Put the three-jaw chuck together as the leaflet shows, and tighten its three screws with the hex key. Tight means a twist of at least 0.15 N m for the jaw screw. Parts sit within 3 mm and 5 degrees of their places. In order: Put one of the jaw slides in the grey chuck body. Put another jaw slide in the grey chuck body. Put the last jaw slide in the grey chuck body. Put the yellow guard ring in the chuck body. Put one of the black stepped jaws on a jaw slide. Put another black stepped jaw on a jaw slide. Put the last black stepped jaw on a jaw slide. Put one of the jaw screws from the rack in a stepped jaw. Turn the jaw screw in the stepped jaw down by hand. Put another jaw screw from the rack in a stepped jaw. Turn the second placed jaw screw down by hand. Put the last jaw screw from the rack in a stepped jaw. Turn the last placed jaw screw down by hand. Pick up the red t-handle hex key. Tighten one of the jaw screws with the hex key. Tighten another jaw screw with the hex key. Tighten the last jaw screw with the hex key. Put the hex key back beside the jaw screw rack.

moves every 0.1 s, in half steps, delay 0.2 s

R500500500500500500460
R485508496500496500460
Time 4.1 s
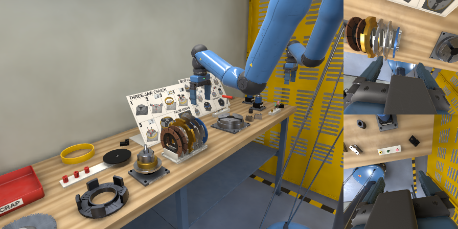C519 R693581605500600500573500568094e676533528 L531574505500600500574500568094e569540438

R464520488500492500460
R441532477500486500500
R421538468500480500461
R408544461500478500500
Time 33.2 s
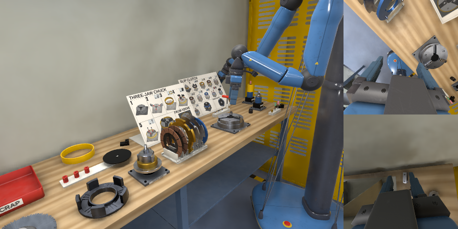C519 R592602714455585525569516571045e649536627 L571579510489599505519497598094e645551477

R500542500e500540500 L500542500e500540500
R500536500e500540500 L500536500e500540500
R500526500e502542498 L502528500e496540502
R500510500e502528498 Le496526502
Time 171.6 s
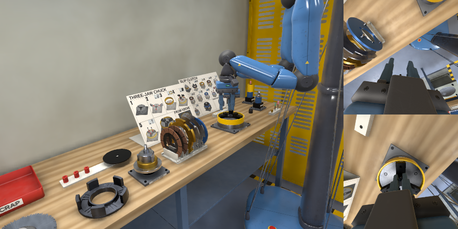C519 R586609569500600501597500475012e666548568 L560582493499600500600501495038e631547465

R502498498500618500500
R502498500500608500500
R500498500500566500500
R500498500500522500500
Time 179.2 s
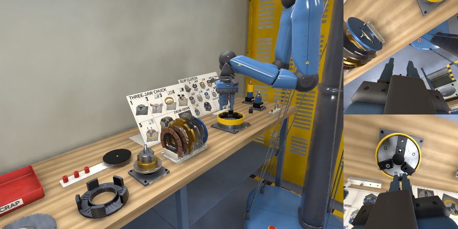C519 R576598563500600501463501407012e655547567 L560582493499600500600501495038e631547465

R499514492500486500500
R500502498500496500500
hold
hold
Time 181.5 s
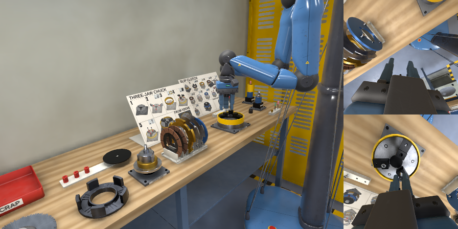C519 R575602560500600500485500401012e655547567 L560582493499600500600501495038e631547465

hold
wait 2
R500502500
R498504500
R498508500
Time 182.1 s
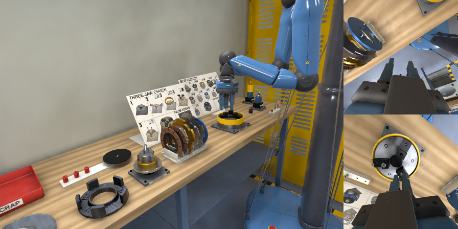C519 R575602560500600500485500401012e655547567 L560582493499600500600501495038e631547465

R500510500
R502510500
R500508500
R500508500
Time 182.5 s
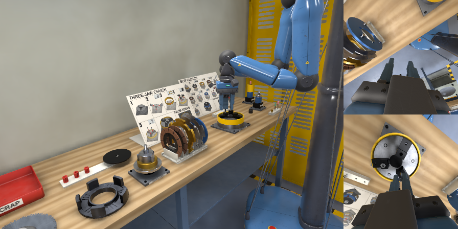C519 R575604560500600500485500401012e655547567 L560582493499600500600501495038e631547465

R500508500
R502508500
R502508500
R502508500
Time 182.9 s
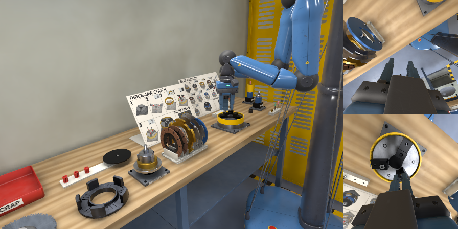C519 R575606560500600500485500401012e655547567 L560582493499600500600501495038e631547465

R500508500
R500508500
R500508500
R500506500
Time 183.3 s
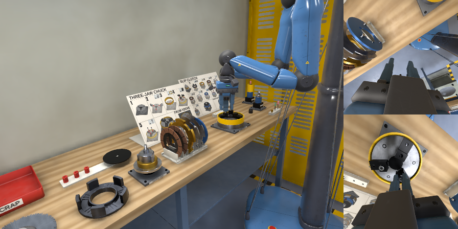C519 R575608560500600500485500401012e655547567 L560582493499600500600501495038e631547465

hold
hold
R500502500500550500500
R500502500500600500500
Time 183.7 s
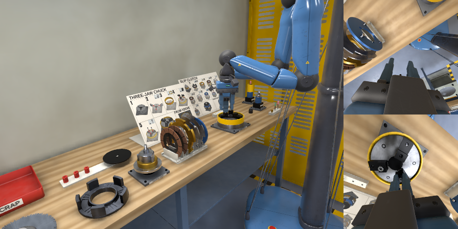C519 R575609560500600500485500401012e655547567 L560582492499600500600501495038e631547465

R500502502498616500500
R500502502498616500500
R500502500500618500500
R500502500500618500500
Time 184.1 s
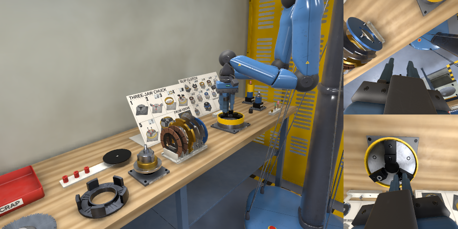C519 R575609560500600500433500426012e655547567 L560582492499600500600501495038e631547465

R500502500500616500500
R500502500500616500500
R500502500500618500500
R500502500500618500500
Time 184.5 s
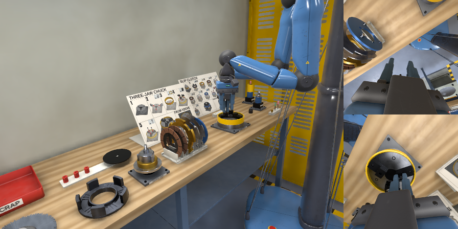C519 R575609559500600500400500506012e655547567 L560582492499600500600501495038e631547465

R500502500500618500500
R500502500500616500500
R500502500500616500500
R500502498500618500500
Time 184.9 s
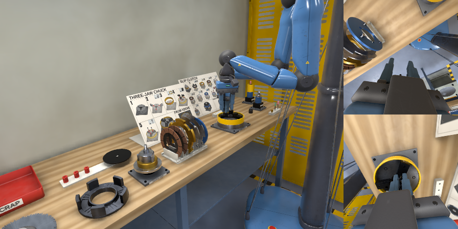C519 R575609559500600500442500582012e654547567 L560582492499600500600501495038e631547465

R500502498500618500500
R498502500500616500500
R498502500500618500500
R498502500500618500500
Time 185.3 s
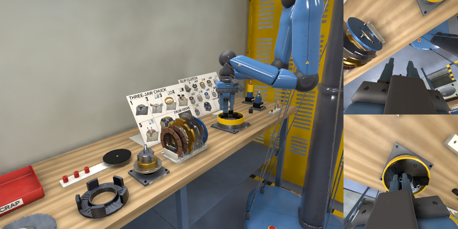C519 R575609559500600500527500596012e654547567 L560582493499600500600501495038e631547465

R498502502500616500500
R498502502500616500500
R498504500500618500500
R498504500500618500500
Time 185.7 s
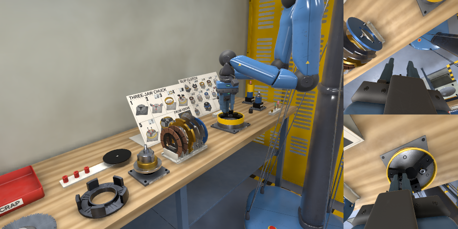C519 R575609560500600500592500540012e654547567 L560582493499600500600501495038e631547465

R500504502500616500500
R500504502500616500500
R500504502500618500500
R500504502500610500500
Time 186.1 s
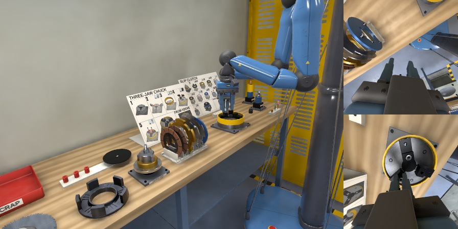C519 R575609560500600500589500454012e654547567 L560582492499600500600501495038e631547465

R500504502500568500500
hold
hold
hold
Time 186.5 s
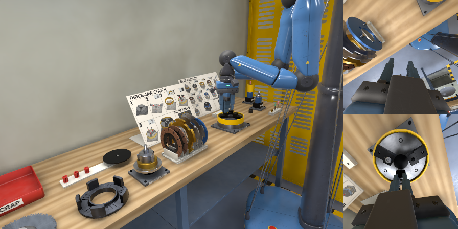C519 R575609559500600500535500406012e655547567 L560582492499600501600501495038e631547465

R500500500
hold
hold
hold
hold
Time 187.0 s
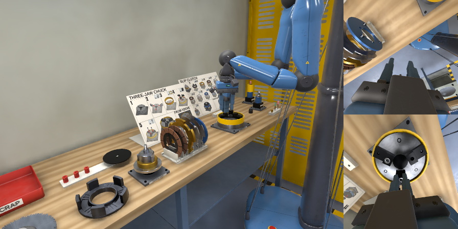C519 R575609559500600500533500406012e655547567 L560582493499600500600501495038e631547465

hold
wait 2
R500502500500492500514
R500502502500480500508
R500502502500454500500
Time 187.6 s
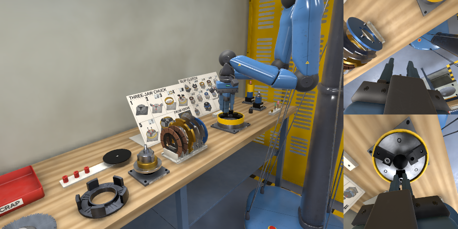C519 R575609559500600500534500406012e655547567 L560582493499600500600501495038e631547465

R500502500500424500500
R500500500500402500500
R500498500500390500500
R500498498500384500500
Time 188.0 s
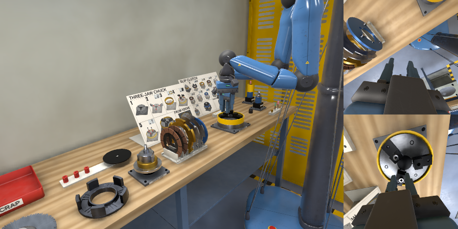C519 R575609560500600500571500430019e655547567 L560582493499600500600501495038e631547465

R500498498500382500500
R500500498500382500500
R500500500500384500500
R500500500500384500500
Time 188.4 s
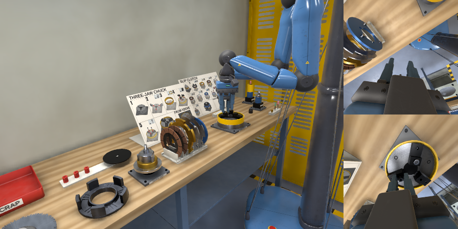C519 R575609560500600500599500511020e654547567 L560582493499600500600501495038e631547465

R500500500500382500500
R500500500500382500500
R500498502500384500500
R500498502500384500500
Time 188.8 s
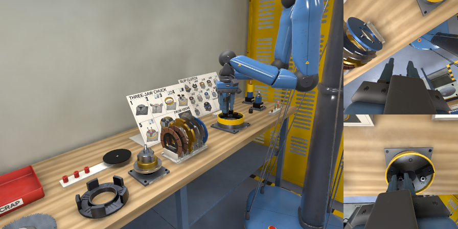C519 R575609560500600500543500590020e654547567 L560582493499600500600501495038e631547465

R500500500500382500500
R500500498500384500500
R500498498500384500500
R500498500500384500500
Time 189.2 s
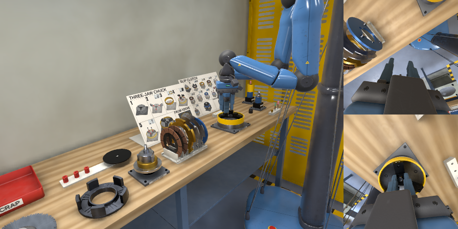C519 R575609560500600500467500594020e654547567 L560582493499600500600501495038e631547465

R500500502500382500500
R500502502500382500500
R500500500500384500500
R500498500500384502500
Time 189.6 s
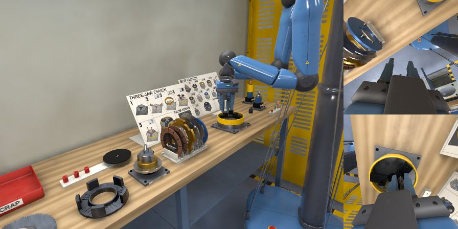C519 R575609560500600500403501522020e654547567 L560582493499600500600501495038e631547465

R500498500500384502500
R500500500500384500500
R500500500500382500500
R500500500500384500500
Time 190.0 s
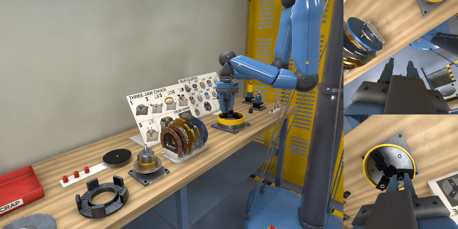C519 R575609560500600500415500447020e654547567 L560582493499600500600501495038e631547465

R500500498500392500500
R500500498500432500500
hold
hold
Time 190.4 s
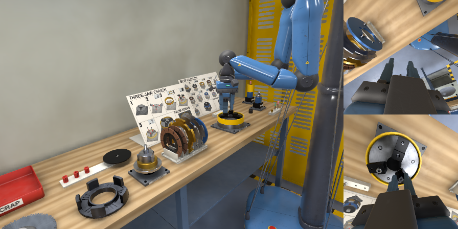C519 R575609559500600500480500402020e654547567 L560582493499600500600501495038e631547465

R500498500500500500500
hold
R500500500500502500481
R500500502500510500500
R500500502500522500500
R502502500500548500500
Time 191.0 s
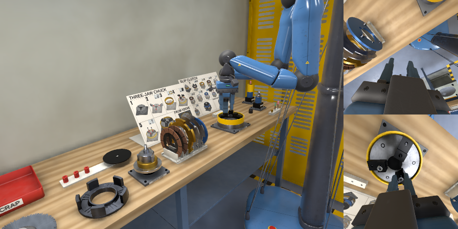C519 R575609559500600500484500401020e654547567 L560582493499600500600501495038e631547465

R502502500500574500500
R500502500500596500500
R500502500500610500500
R500502500500616500500
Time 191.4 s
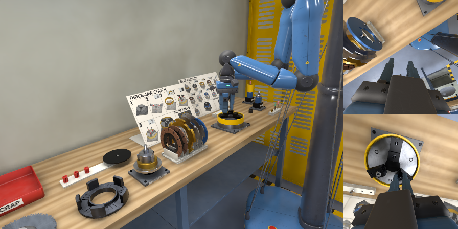C519 R575609560500600500451500413012e654547567 L560582493499600500600501495038e631547465

R500502500500618500500
R500500500500618500500
R502500500500616500500
R502500500500616500500
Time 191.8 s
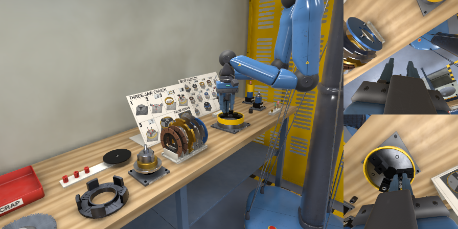C519 R575609560500600500402500482012e654547567 L560582493499600500600501495038e631547465

R502500500500616500500
R502498500500616500500
R500498500500616500500
R500498500500618500500
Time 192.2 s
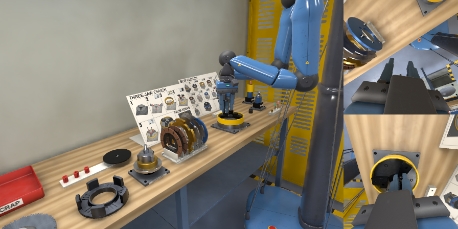C519 R575609560500600500424500565012e654547567 L560582493499600500600501495038e631547465

R500498500500618500500
R500498498500616500500
R500498498500616500500
R500498500500618500500
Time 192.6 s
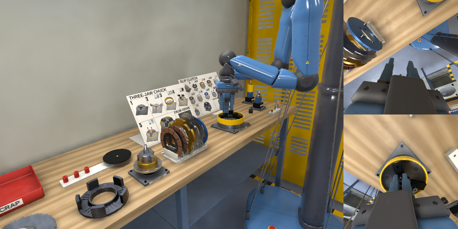C519 R575609560500600500504500600012e654547567 L560582493499600500600501495038e631547465

R500498500500618500500
R500498500502616500500
R500498500502616500500
R500500500500616500500
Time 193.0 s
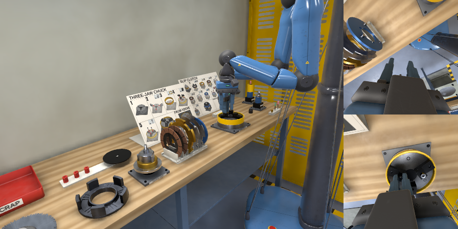C519 R575609559500600500581500559012e654547567 L560582493499600500600501495038e631547465

R500500500500616500500
R500500500500618500500
R500500502500618500500
R500500502500616500500
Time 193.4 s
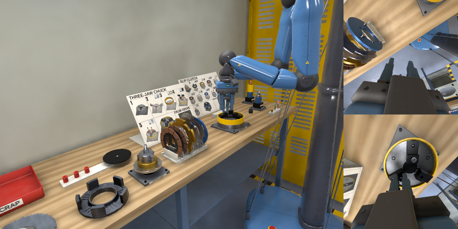C519 R575609559500600500597500474012e654547567 L560582493499600500600501495038e631547465

R500498500500608500500
R500498500500568500500
hold
hold
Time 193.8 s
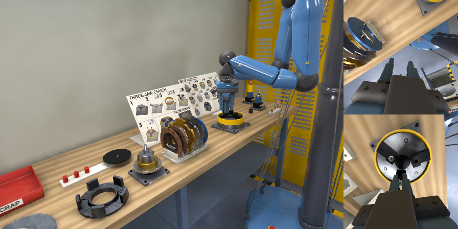C519 R575609559500600500542500409012e655547567 L560582493499600500600501495038e631547465

R500498500500500500500
hold
R500498500500498500514
R500498500500492500507
R500498500500480500500
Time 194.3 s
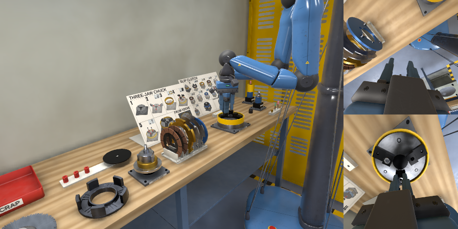C519 R575609559500600500533500406012e654547567 L560582493499600500600501495038e631547465

R500498500500452500500
R502500500500424500500
R502500500500402500500
R502498502500390500500
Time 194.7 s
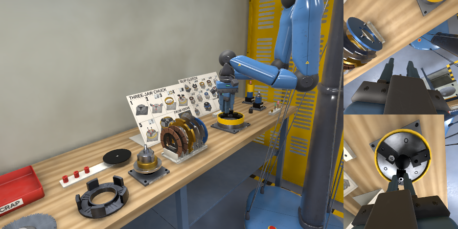C519 R575609559500600500558500418019e654547567 L560582493499600500600501495038e631547465

R500498502500384500500
R500500500500384500500
R500500498500384500500
R500500498500382500500
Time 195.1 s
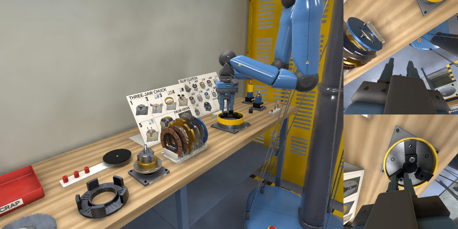C519 R575609560500600500599500489019e655547567 L560582493499600500600501495038e631547465

R500500498500382500500
R500500500500384500500
R500500500500384500500
R500500500500382500500
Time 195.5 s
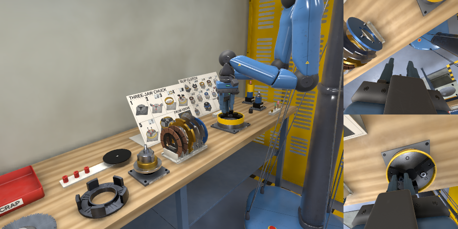C519 R575609559500600500571500571019e654547567 L560582493499600500600501495038e631547465

R500500500500382500500
R500500500500384500500
R500500500500384500500
R500498500500384500500
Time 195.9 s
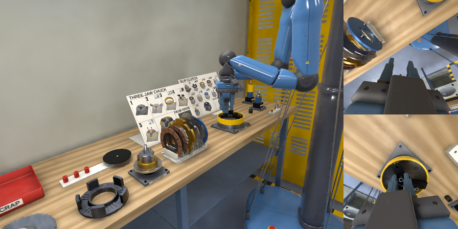C519 R575609559500600500489500599019e654547567 L560582493499600500600501495038e631547465

R500498500500384500500
R500500500500382500500
R500500502500382500500
R500500502500384502500
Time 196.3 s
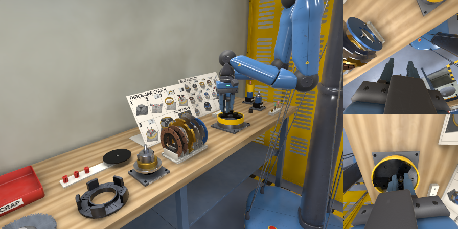C519 R575609559500600500416500554019e654547567 L560582493499600500600501495038e631547465

R502500500500384502500
R502500500500382500500
R500498500500384500500
R500498500500384500500
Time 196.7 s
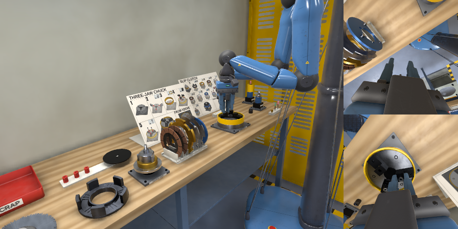C519 R575609560500600500406500467019e655547567 L560582493499600500600501495038e631547465

R500500500500382500500
R500500500500392500500
R500500500500434500500
R500498500500476500500
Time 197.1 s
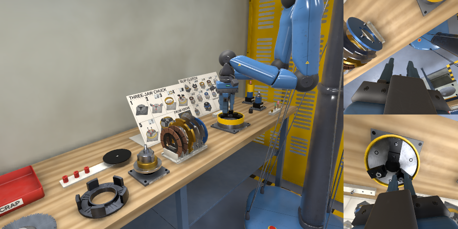C519 R575609560500600500466500406019e654547567 L560582493499600500600501495038e631547465

hold
hold
R500500500500510500481
R500500500500524500500
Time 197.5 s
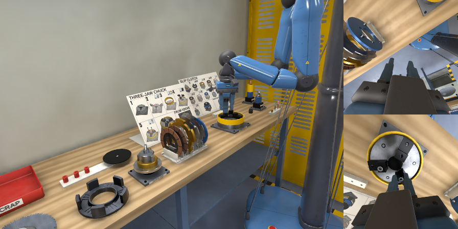C519 R575609560500600500486500401019e654547567 L560582493499600500600501495038e631547465

R500500500500550500500
R500500498500576500500
R500500498500596500500
R500500500500610500500
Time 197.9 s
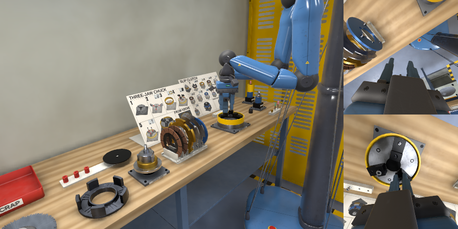C519 R575609560500600500458500409012e654547567 L560582493499600500600501495038e631547465

R500500500500616500500
R500500500500616500500
R500498500500616500500
R500498500500616500500
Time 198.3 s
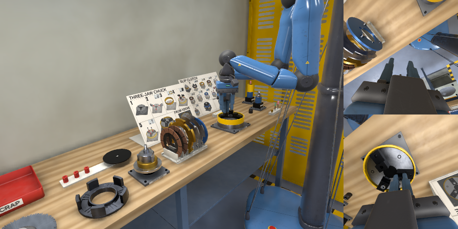C519 R575609560500600500404500471012e654547567 L560582493499600500600501495038e631547465

R500498500500618500500
R500500500500618500500
R500500500500616500500
R500500500500616500500
